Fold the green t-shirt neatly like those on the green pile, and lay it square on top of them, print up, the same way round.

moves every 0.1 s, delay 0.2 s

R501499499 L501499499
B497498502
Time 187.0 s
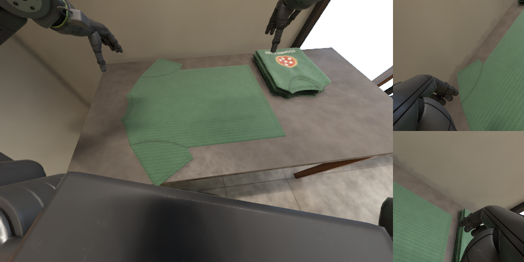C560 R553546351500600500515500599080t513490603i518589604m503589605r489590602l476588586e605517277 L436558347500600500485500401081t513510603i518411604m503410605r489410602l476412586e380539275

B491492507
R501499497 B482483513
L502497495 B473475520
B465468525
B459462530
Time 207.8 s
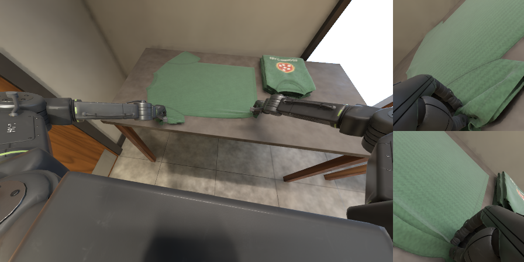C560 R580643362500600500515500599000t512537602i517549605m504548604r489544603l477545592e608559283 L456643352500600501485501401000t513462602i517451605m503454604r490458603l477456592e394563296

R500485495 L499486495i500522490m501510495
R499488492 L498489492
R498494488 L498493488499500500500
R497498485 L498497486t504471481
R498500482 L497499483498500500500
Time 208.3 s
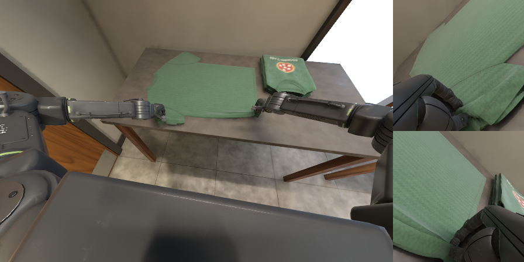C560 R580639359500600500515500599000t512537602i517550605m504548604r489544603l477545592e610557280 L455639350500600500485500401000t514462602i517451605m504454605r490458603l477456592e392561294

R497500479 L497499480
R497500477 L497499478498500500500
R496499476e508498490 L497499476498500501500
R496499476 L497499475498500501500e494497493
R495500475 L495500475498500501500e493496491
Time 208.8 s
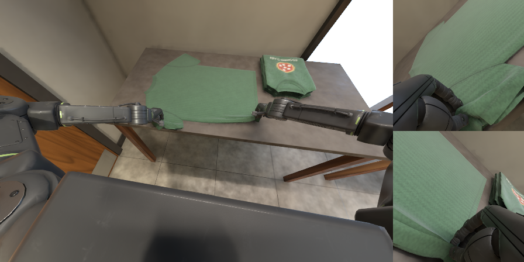C560 R578639351500600500515500599000t512537602i517550605m504548604r489544603l477545592e614557276 L454639342500600498485498401000t514462602i517451605m505454605r490458603l477456592e389561291

R496500474 L495500474498500500500e492497490
R495500474 L495500474497500500500
R496500474 L495500473
R496499475 L496499474497500500500
R496500475 L496500474
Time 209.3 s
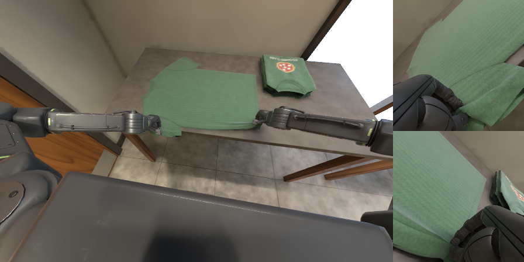C560 R576638340500600500515500599000t512537602i517550605m504548604r489544603l477545592e618556270 L452638331499600495485495401000t514462602i517450605m505454605r490458603l477456592e386559286

R496500475 L497499475498500501500
R496500475e506499489 L497500476498500501500
R497500477 L498500478
R497500479 L498500480498500500500
R497500482 L498499482498500500500
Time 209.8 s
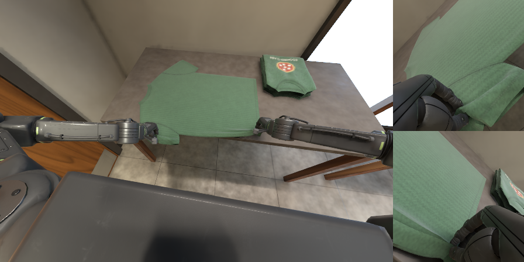C560 R575638330500600500515500599000t512537602i517550605m504548604r489544603l477545592e622557264 L451638321499600492485492401000t514461602i517450605m505454605r490458603l477456592e383559281

R497499485 L497499485
R498499490 L498499489
hold
hold
hold
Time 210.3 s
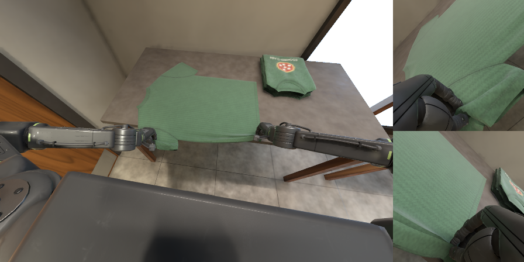C560 R574638324500600500515500599000t512537602i517550605m504548604r489544603l477545592e624557260 L450638314499600490485490402000t514462602i517450605m505454605r490458603l477456592e381559278

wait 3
R500497499499500500500 L500493501
R501495500498500501500 L500485503499500500500
R501493501496500501500 L501478506
R501493503495500501500 L502475509498500500500
R500492504495500501500 L503474512
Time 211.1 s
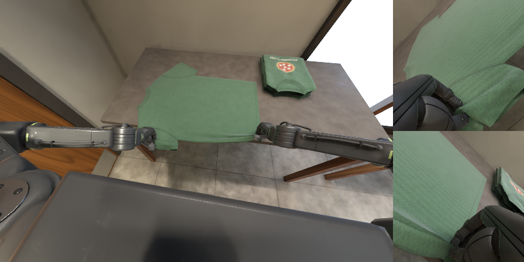C560 R574637323500600499515501599000t512537602i517550605m504548604r489544603l477545592e624557260 L450636315499599490485490402000t514461602i517450605m505454605r490458603l477456592e380558277

R501492505494500501500 L503473515498500500500
R501491506494500501500 L503473519e503489508
R501490507494500501500 L503473522498500501500
R501490508493500501500 L504473526
R501491509493500501500t505529481 L505473528498500501500
